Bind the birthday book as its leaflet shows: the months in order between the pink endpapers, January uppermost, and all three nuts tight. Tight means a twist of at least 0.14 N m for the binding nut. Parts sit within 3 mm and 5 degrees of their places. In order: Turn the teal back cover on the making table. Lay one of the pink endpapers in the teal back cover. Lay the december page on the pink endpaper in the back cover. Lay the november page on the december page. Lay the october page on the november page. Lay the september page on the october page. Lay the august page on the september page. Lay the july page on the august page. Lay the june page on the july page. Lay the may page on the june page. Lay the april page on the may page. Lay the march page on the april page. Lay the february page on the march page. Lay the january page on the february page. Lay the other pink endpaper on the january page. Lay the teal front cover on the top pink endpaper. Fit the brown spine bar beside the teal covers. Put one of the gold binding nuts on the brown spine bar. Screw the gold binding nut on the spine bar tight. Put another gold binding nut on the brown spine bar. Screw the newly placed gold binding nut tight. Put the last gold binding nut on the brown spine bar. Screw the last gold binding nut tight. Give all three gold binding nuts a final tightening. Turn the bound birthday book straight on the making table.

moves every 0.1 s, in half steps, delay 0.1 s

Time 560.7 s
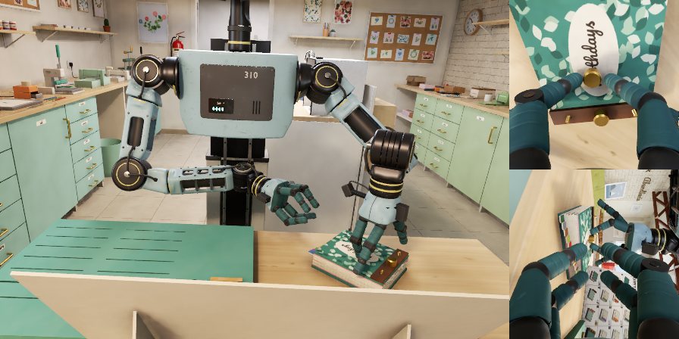C520 R537594441573512433510401493013t518486631i519515631m481515631r481486631e420587474 L566597404501600500575499566022t518518633i519480632m481414620r481586620e594565471

Lt500503499i500498499
Lt501503499
Lt502504500
Lt502507501i500498500
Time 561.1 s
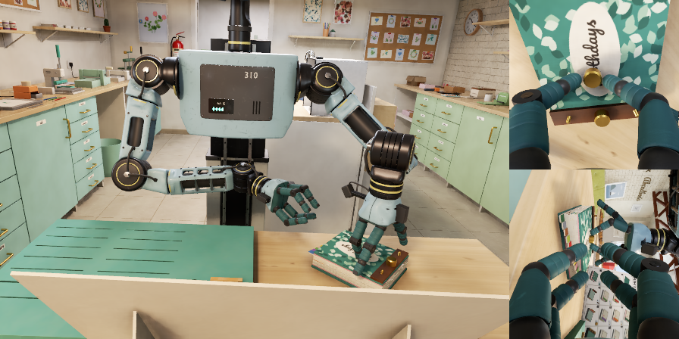C520 R537594440573512433510401493013t518486631i519515631m481515631r481486631e420587474 L566598404501600500575500566022t517517631i519479631m481414620r481586620e594565471

Lt502508502i500499500
Lt500508502
Lt499509502
Lt498509501
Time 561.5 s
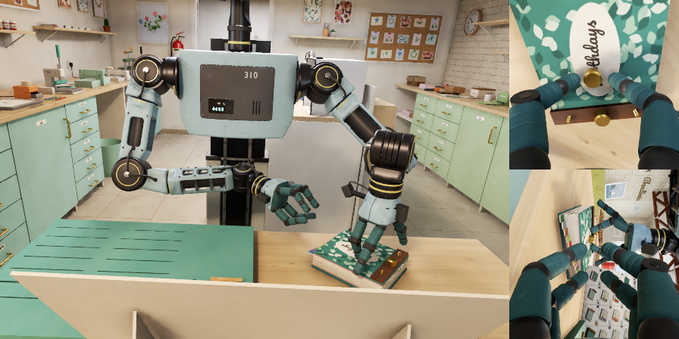C520 R537594440573512433510401493013t518486631i519515631m481515631r481486631e420587474 L566598404501600500575500566029t519522632i519478631m481414620r481586620e594565471

Lt498508501
Lt498507500
Lt498505500
Lt499503500
